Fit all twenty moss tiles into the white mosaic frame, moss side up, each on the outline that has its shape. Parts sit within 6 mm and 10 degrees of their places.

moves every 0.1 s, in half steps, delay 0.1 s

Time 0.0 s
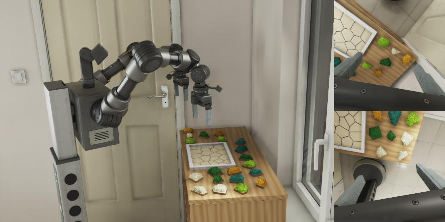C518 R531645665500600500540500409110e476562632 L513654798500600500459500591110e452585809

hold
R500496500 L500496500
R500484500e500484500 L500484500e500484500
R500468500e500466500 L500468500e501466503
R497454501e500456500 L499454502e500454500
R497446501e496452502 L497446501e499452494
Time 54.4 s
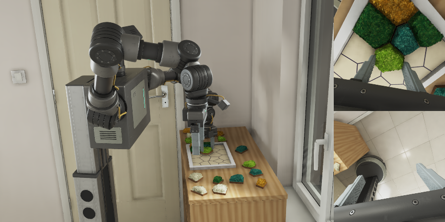C518 R517618529500600500479500402110e453536535 L545718750500600500590500545057e519617796

L500504500
hold
hold
L500502500500502500514
L500502500500502500508
hold
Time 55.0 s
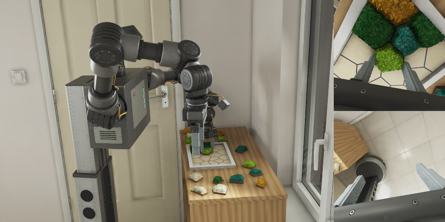C518 R517618529500600500479500402110e453536534 L545718750500600500590500544057e519617795

hold
hold
hold
L498494499
L500486500
L502478501
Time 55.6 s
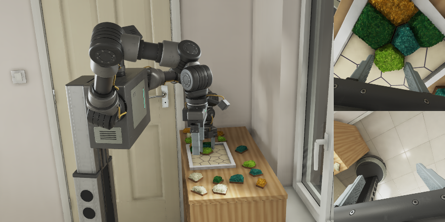C518 R517618529500600500479500402110e453536534 L545718750500600500590500544065e519617795

L503474499
L504468505
L505464518500502500500
L514468540500508500500e474478521
L521480566500514500500e467480524
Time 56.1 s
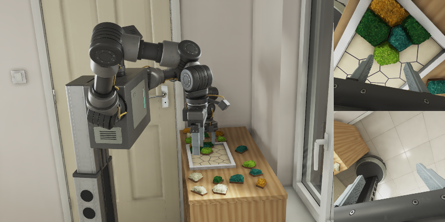C518 R517618529500600500479500402110e453536535 L546710753500600500591500543065e517614798

L533490591500518500500
L543496612500520500500
L549498626500522500500
L551500627500524500500
L549502626501524498500
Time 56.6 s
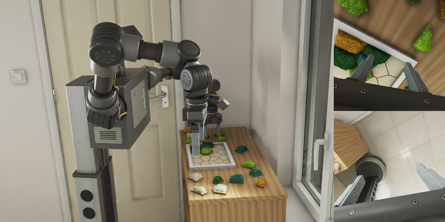C518 R517618529500600500479500402110e453536535 L556708780500600499597501526065e508611804

L548504623501524498500e515496491
L547502622503522499500
L543498610503520499500
L532500586503516499500
L520502556503510499500
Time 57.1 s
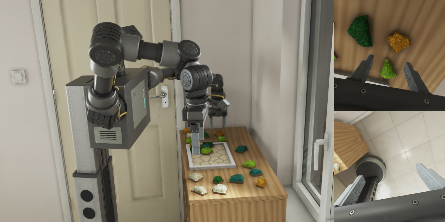C518 R517618529500600500479500402110e453536535 L567708809500600499600500507065e513611801

L509504530503506499500
L503502509
L502500501
hold
hold
L501508498500500500503
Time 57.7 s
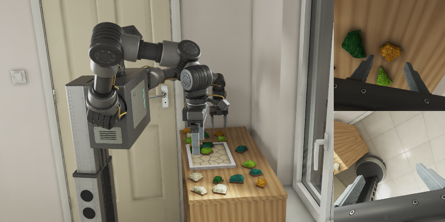C518 R517618529500600500479500402110e453536535 L570708817500600500600500502065e517613797

L503518499
L503528499
L504534501500502500500
L503536499
L500532500
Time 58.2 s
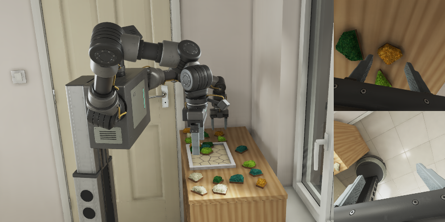C518 R517618529500600500479500402110e453536535 L571714817500600500600500501068e520616795

L498526499
L498518499
hold
hold
L502500501
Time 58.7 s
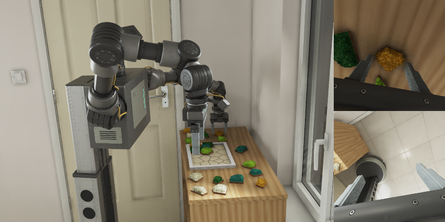C518 R517618529500600500479500402110e453536535 L571720816500600500600500501068e521620794

hold
L500500500
L500500500500500500472
hold
hold
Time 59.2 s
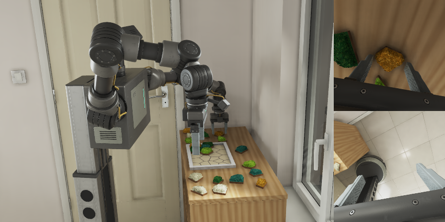C518 R517618529500600500479500402110e453536535 L571720817500600500600500501068e521620794

hold
L500498500
L498490499
L498480499
L500472500
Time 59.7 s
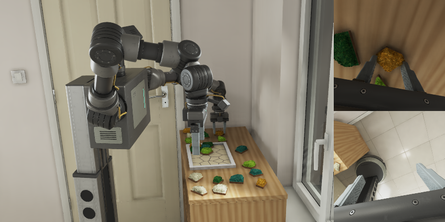C518 R517618529500600500479500402110e453536535 L571719817500600500600500501052e521619794

L498468499500498500500
L498464489500492500500
L493462474500482500500
L489466452500464500500
L483474427499448502500
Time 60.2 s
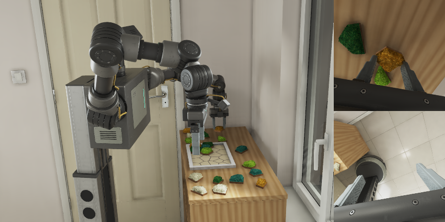C518 R517618529500600500479500402110e453536535 L570710813501600500599499511052e517614798

L479486405499434502500e476486515
L477496394499426502500
L478500395498422499500
L480500396498420499500
L478500395497420501500
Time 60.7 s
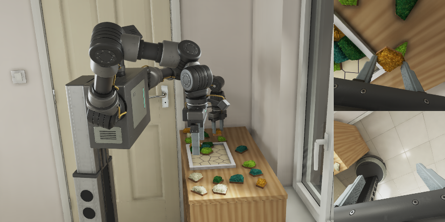C518 R517618529500600500479500402110e453536534 L565707787501600501573499569052e511612802

L475502393499422502500
L478502402499430502500
L484506415499440502500
L491518441497456501500e524510482
L491530466497472501500e515508488
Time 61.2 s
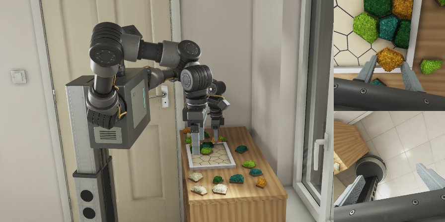C518 R517618529500600500479500402110e453536534 L560708762500600501518499598052e516614798

L495522485
L498508496500496500500
hold
hold
L497504501
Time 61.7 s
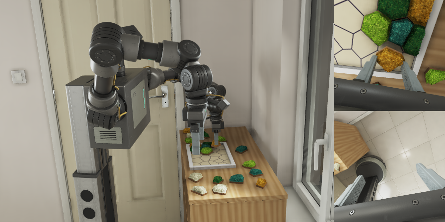C518 R517618529500600500479500402110e453536535 L559712759500600500509500600052e519616796

L494510501
L493516503
L497520501
L498520499
L498518499
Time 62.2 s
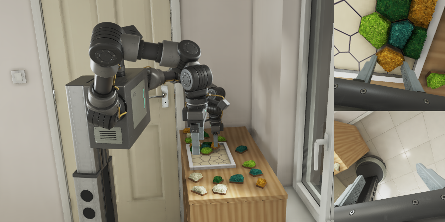C518 R517618529500600500479500402110e453536535 L558715759500600500509500600052e519617796

L497514501
L494510501
L494508501
L496506499
L498504499
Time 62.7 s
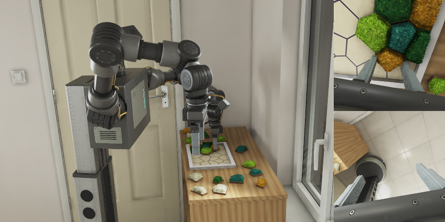C518 R517618529500600500479500402110e453536535 L557718760500600500509500600052e519619796

hold
L500502500
hold
L500502500500500500514
L500502500500500500503
L500500500
L499494502
L499482502
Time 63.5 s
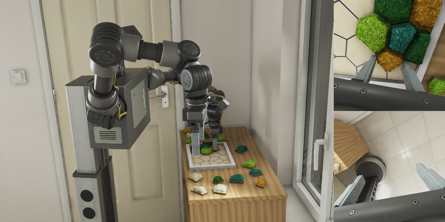C518 R517618529500600500479500402110e453536535 L557719760500600500509500600055e518619796

L500472500
L499468497
L503464488500502500500
L509460475500506500500
L521470447502516501500
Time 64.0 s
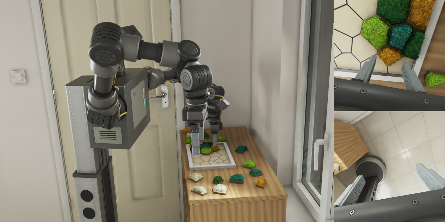C518 R517618529500600500479500402110e453536535 L557713759500600500510500600055e518616797

L533484414500522500500
L541494390500528500500e577502426
L546498379500532500500e584500409
L545500377500532500500e584486397
L544500375500534500500e576490392
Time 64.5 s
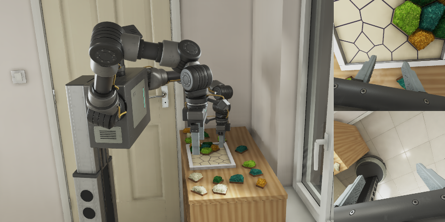C518 R517618529500600500479500402110e453535534 L566707736500600500531500595055e533615782

L544498378500534500500e565498390
L544498375500532500500e557500384
L545500381500532500500e548500383
L546498382500534500500e538500381
L546500379500534500500e530496371
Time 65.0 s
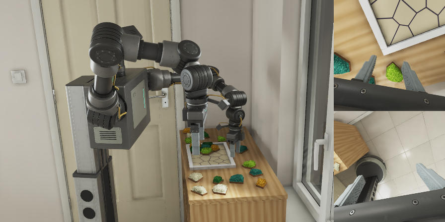C518 R517618529500600500479500402110e453536535 L576707706500600500556500583055e551614751

L546500375499532497500
L549500374499532497500
L550500377500532500500
L547500389500530500500
L537502407501526498500
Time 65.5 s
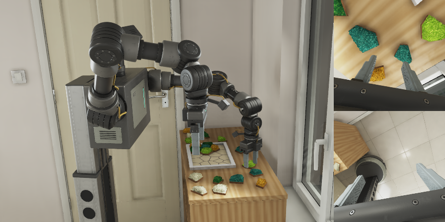C518 R517618529500600500479500402110e453536534 L589707673500600500578500562055e555614713

L525504437499518497500
L515506462499510497500
L510504485
hold
L502500501500500500500
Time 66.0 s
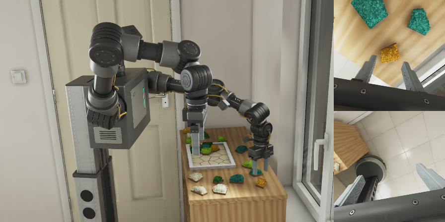C518 R517618529500600500479500402110e453536534 L596708654500600500588500547055e548618687

hold
hold
L501510503500502500507
L501520506500504500500
L498528506500506500500
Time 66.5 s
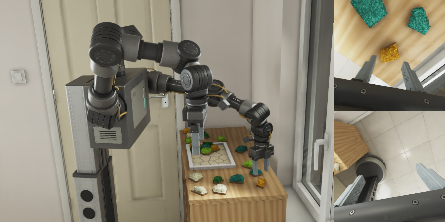C518 R517618529500600500479500402110e453536534 L597709654500600500588500547055e548619686

L501530506500506500500
L502532504
L500532500
L499524497
L498518499
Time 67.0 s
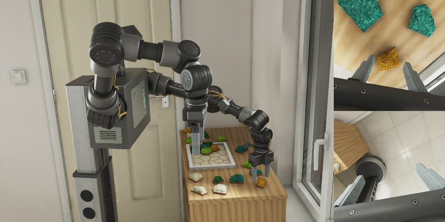C518 R517618529500600500479500402110e453536534 L597717655500600500590500543062e546626683

hold
hold
L502500501
hold
hold
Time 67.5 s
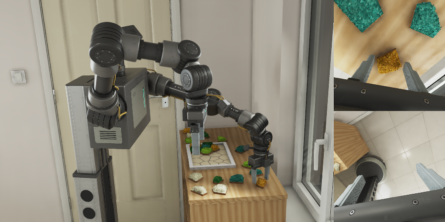C518 R517618529500600500479500402110e453536534 L597719655500600500590500543062e544628682

L500500500500500500472
Le507490512
Le507490512
Le501496506
L500498500
